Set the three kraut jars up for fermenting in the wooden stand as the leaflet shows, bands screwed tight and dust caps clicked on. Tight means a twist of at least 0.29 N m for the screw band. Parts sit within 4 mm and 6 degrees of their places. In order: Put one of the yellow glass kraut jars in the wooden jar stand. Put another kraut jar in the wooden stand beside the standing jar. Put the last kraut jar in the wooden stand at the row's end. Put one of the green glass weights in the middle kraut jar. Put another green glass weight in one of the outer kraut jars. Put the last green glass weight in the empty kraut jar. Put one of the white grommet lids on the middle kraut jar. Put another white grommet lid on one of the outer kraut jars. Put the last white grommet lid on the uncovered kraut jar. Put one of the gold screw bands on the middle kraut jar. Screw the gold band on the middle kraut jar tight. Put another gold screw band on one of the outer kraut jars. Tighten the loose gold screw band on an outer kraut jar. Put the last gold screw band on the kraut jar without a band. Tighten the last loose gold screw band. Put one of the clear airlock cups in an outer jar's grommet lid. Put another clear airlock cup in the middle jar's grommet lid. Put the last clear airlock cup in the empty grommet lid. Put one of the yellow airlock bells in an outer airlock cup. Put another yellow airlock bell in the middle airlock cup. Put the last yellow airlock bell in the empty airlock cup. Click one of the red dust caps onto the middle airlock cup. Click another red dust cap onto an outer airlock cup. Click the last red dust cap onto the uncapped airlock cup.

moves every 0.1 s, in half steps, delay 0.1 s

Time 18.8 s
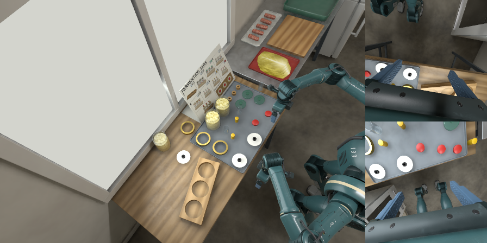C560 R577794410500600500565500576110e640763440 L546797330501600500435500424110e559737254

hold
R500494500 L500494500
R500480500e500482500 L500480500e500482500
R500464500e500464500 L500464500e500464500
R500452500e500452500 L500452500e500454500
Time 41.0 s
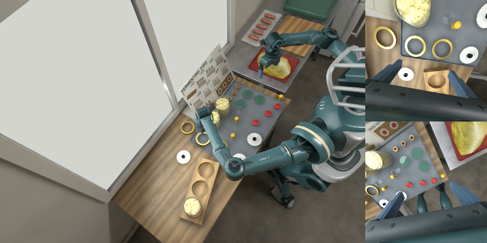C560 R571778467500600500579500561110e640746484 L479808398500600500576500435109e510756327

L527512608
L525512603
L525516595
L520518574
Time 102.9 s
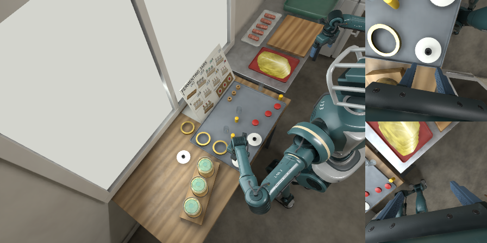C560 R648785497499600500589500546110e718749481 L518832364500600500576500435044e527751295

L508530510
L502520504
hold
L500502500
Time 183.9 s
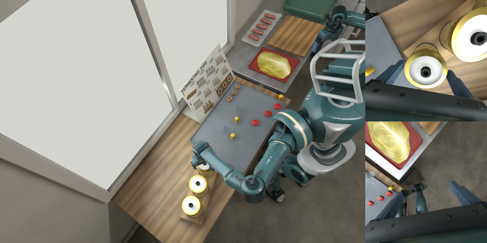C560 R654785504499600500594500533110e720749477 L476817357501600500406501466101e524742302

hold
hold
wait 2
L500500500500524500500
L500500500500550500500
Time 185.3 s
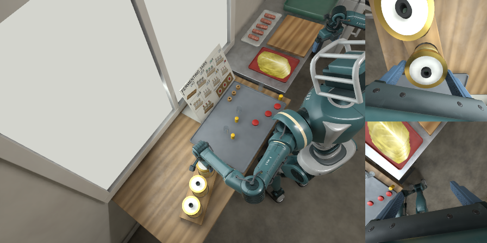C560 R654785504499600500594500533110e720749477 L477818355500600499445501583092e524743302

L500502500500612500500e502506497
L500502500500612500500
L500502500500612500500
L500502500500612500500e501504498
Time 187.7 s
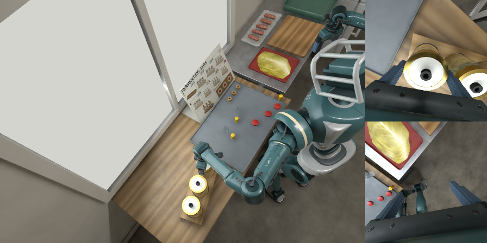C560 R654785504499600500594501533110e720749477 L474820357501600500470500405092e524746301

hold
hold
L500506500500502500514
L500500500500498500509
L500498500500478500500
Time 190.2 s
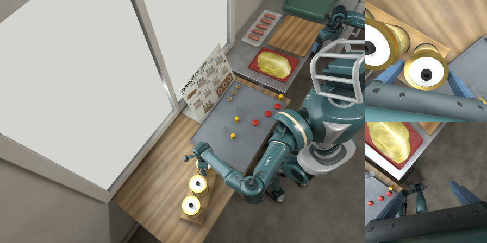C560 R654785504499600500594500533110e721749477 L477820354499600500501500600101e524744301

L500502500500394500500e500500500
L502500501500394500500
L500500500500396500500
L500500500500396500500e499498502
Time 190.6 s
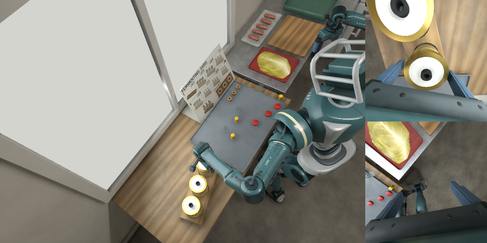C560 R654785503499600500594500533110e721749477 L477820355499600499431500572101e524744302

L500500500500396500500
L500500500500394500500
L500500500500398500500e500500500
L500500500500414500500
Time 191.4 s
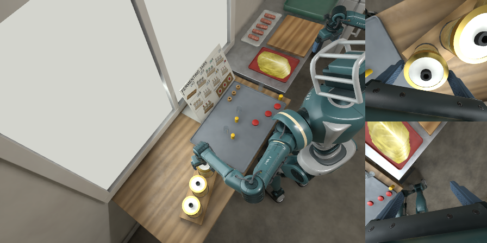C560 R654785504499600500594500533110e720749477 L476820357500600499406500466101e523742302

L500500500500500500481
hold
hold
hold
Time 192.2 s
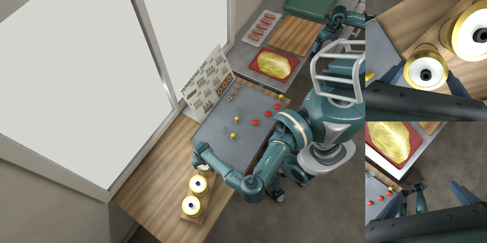C560 R654785504499600500594500533110e720749477 L476820357500600499403500476092e523742302

L500506500500554500500
L500506500500550500500
L500508500500544500500
L498510499500536500500
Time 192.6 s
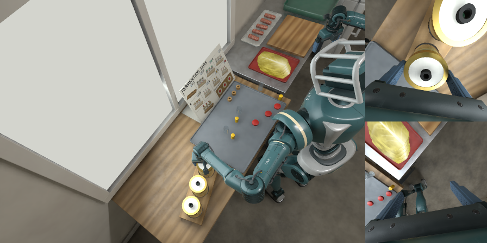C560 R654785504499600500594500533110e720750477 L477820357500600499401500513092e524743302

L498512499500530500500
L501512498500524500500
L501514498498518499500
hold
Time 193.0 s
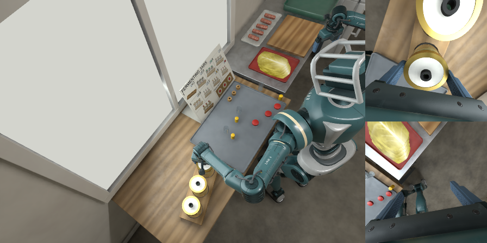C560 R654785504499600500594500533110e720750477 L477820356500600500405500532092e523743302

hold
hold
L500506500500504500514
L500500500500504500509
hold
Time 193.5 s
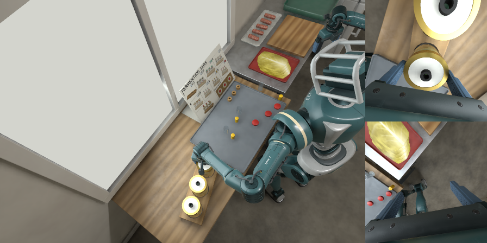C560 R654785504499600500594500533110e720750477 L477820356500600499406500534092e523743302

hold
L501498498
hold
hold
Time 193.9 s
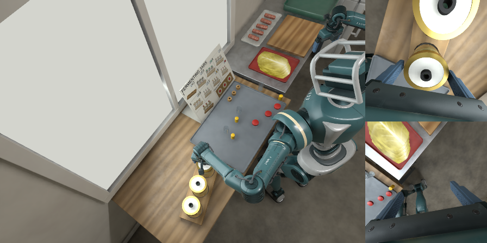C560 R654785504499600500594500533110e720750477 L477820356500600499406500535101e524742302

hold
L499482504e502504497
L501464513e502504497
L507454536500510500500e492504504
L513456559500522500491e476508518
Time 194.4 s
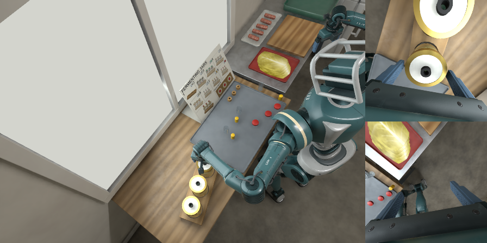C560 R654785504499600500594500533110e720749477 L477816357500600499406500535101e524743301

L518470577500532500500e461516529
L524488583498536499485
L529502587500538500500
L534512585500538500488
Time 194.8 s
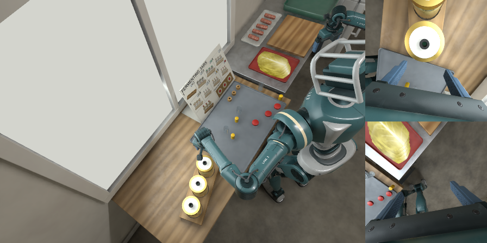C560 R654785504499600500594500533110e721749477 L481810371500600499415500553083e517745307

L538516583500538500500
L542520581500538500488
L545522580501538498500
L547524577501538498493
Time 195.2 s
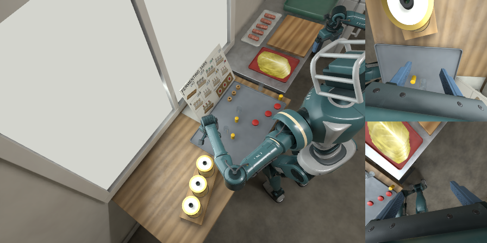C560 R654785504500600500594500533110e721749477 L489813388499600499434500575063e508749317

L552526573500538500500
L556530571502538501500
L559534566502536501500
L557536559500534500500
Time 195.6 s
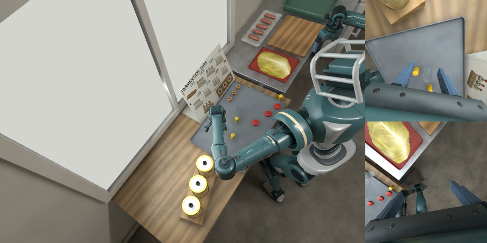C560 R654785504499600500594500533110e721749477 L500818403499600499457500590056e500755330

L545534544500524500500
L532530528501514498500
L517524514501506498500
L507518507
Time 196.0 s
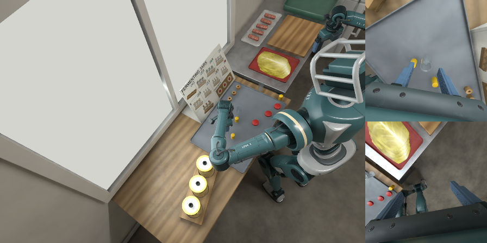C560 R654785504499600500594500533110e721749477 L510825413499600499474500597056e496760340

L501510503
hold
hold
hold
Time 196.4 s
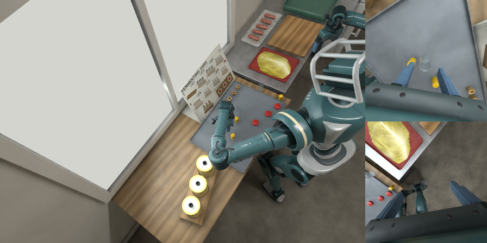C560 R654785504499600500594500533110e721749477 L511828414499600499475500597056e495761342

L501510498
L501522498
L501532498
L500536500
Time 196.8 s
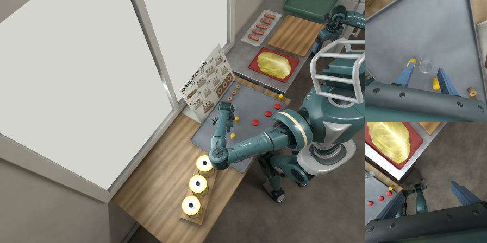C560 R654785504499600500594500533110e721749477 L511831413500600499475500597056e495762342

L500532500
L500526500
L500516500
L500510500500500500470
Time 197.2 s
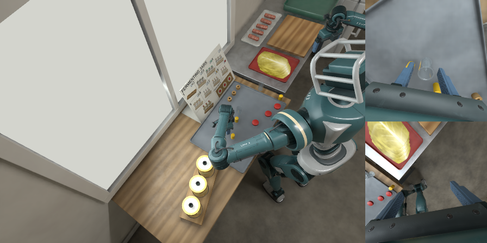C560 R654785504499600500594500533110e721749477 L511837413500600499475500597056e495764343

L500508500
L500506500
hold
hold
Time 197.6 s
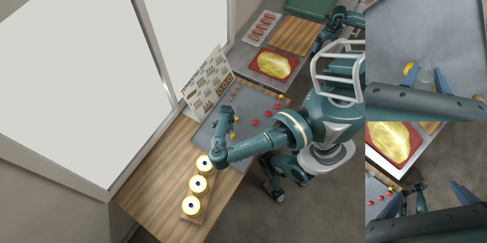C560 R654785504499600500594500533110e721749477 L511839413500600499475500597033e495764343

hold
hold
L500500500500500500492
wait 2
L499480497
L498458492
L498430477
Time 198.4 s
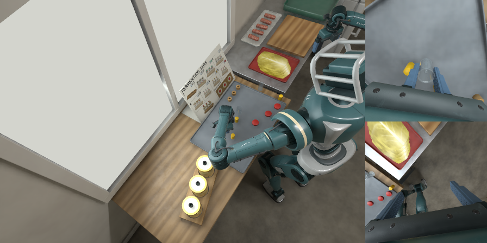C560 R654785504499600500594500533110e721749477 L511837413500600499475501597032e495764343

L498414460
L492412440
L489422423
L485434411e552458405
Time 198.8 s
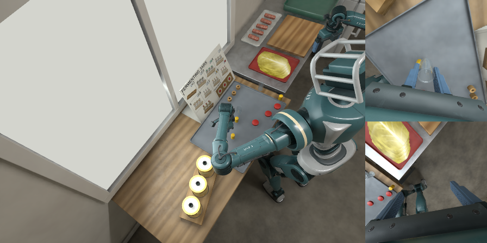C560 R654785504499600500594500533110e721749477 L510821405499600500475500597032e498756332

L481444403e567466400
L477454398e578468405
L473460393
L469468395
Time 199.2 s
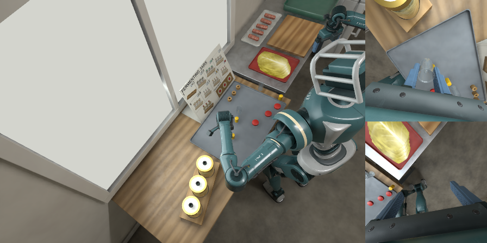C560 R654785504499600500594500533110e720749477 L506809385499600500475500597032e512748311

L466472396
L463476394
L458478393e578494456
L453480394499500502500
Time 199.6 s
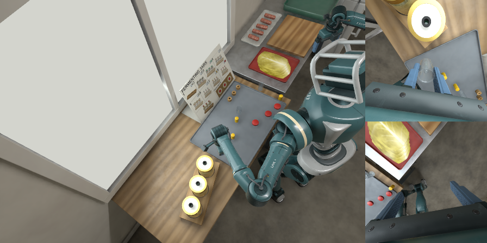C560 R654785504499600500594500533110e721749477 L499802363500600500475500597032e531742297

L450484395
L448484398
L444484400e523500491
L440484402e507504497
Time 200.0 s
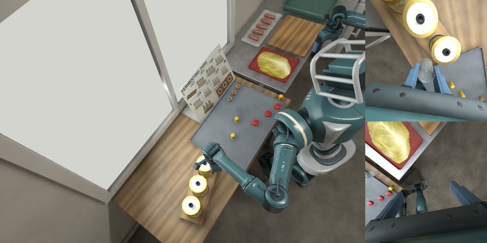C560 R654785504499600500594500533110e721749477 L488798341499600500475500597032e542741292

L436486405e494506501
L432486407
L430490410
L428494414
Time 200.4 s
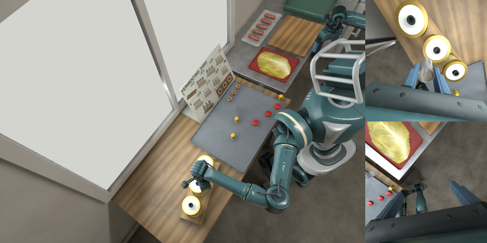C560 R654785503499600500594500533110e721749477 L475795320500600500475500597032e542742292

L431500423
L443504441e459508518
L457510460e468512515
L474512478e479508510
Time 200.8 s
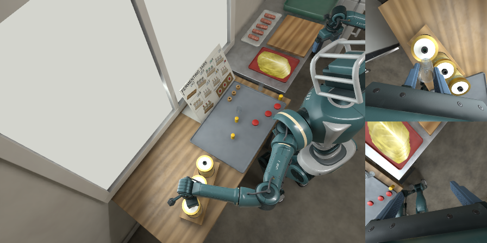C560 R654785503499600500594500533110e721749477 L462795304500600500475500597032e534743295

L486512488e489506505
hold
L497502501
hold
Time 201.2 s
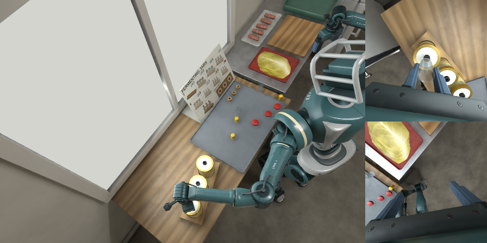C560 R654785504499600500594500533110e720749477 L458797301499600500475500597032e531744297

hold
L500502500
L500506500
L500510500
L499512502
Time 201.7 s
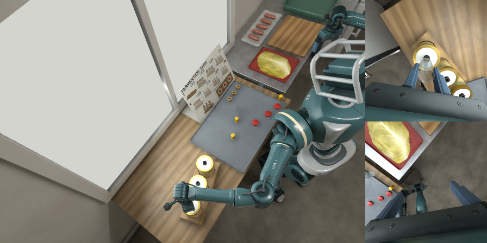C560 R654785504499600500594500533110e720749477 L458798301499600499475500597032e531744297

L499512502
L500510500
L500510500
L500508500
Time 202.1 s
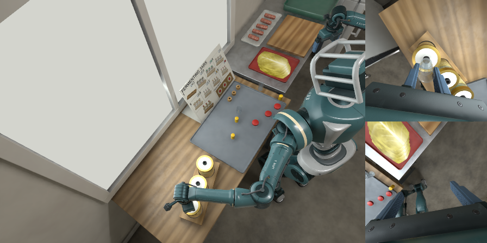C560 R654785504499600500594500533110e720749477 L458800301499600499475500597032e531745297

L500508500
L500510500
L500512500
L500512500
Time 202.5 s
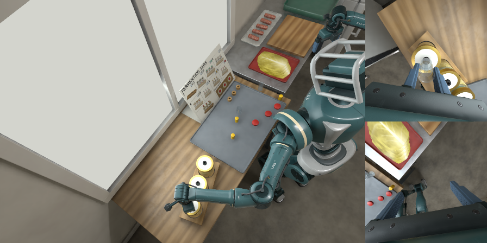C560 R654785504499600500594500533110e721749477 L458802301499600500475500597032e531745297

L500512500
L500510500
L500506500
L500504500
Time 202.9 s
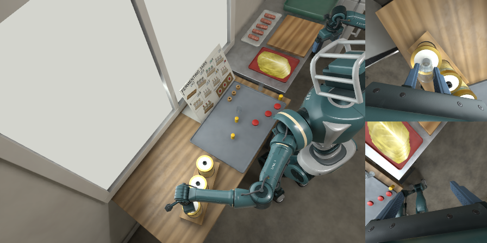C560 R654785504499600500594500533110e721749477 L458804301499600500475500597032e531746297

hold
hold
L500502500500500500516
hold
hold
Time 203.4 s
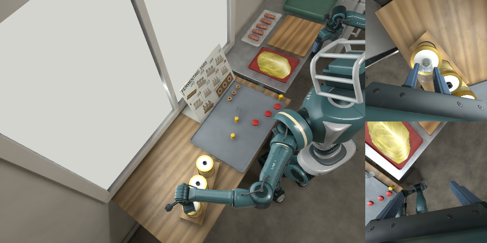C560 R654785504499600500594500533110e720749477 L458805301499600500475500597033e531746297

hold
hold
hold
L500480500
L502460504
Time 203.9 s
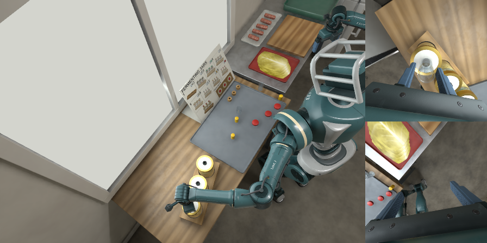C560 R654785504499600500594500533110e721749477 L458805301499600500475500597048e531746297

L509448518
L519452539500502500504e513490494
L535466567500506500500e518492491
L547482589500508500500e521492490
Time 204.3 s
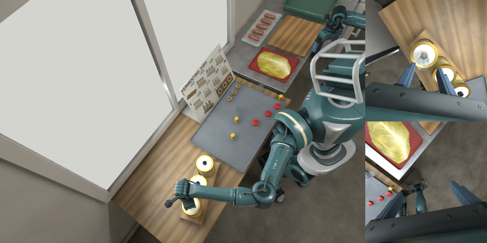C560 R654785504500600500594500533110e720749477 L460796305499600499475500597052e532743296

L552496599501506498500e517494492
L552506602501506498500e511500495
L552512602501508498500e504502498
L552516602501508498500e493502503
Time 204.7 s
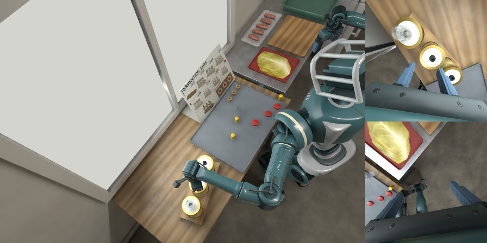C560 R654785504499600500594500533110e720749477 L470794325499600499480501598052e536742294

L552518602501506498500e487502506
L554520603501506498504e480504508
L553522600501508498500e472504513
L553522600503508499500e462508521
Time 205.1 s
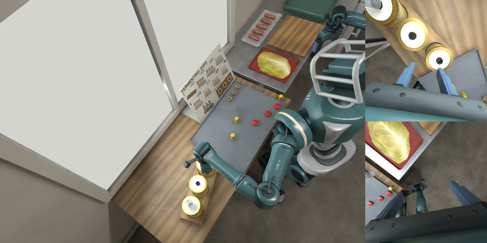C560 R654785504499600500594500533110e720749477 L481797346499600499485501599055e534742295

L552524599502508501500
L551524601500506500500
L551524601501506498500
L551524601501508498500
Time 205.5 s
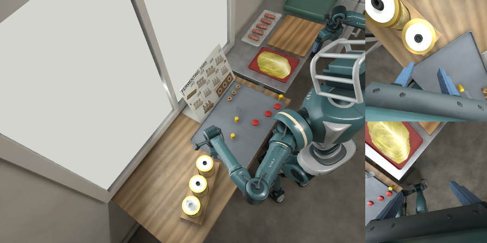C560 R654785503499600500594500533110e721749477 L492802367499600499491501600056e524744301

L552524599500508500500
L552524599500508500500
L550524598501506498500
L550526598501506498500
